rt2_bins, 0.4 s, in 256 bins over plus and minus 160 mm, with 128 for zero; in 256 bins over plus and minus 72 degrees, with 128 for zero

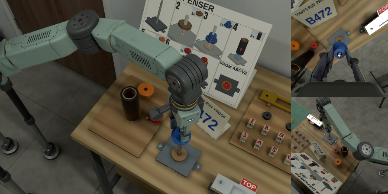R 850 -101 181, 1 0 -100, 50 -87 0, 35. Camera 871 -544 1005, -14 54 -83, 98 19 -4

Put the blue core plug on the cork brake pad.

0 128 128 120 128 128 128 195
